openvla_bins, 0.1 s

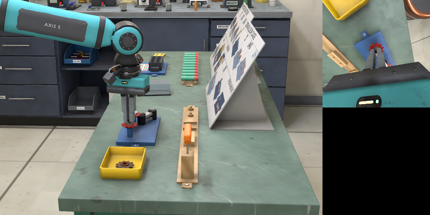R -90 26 1403, 1 95 32, -95 -9 29, 6. Camera 556, -1 -94 -33

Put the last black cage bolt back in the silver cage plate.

128 129 128 129 167 140 0
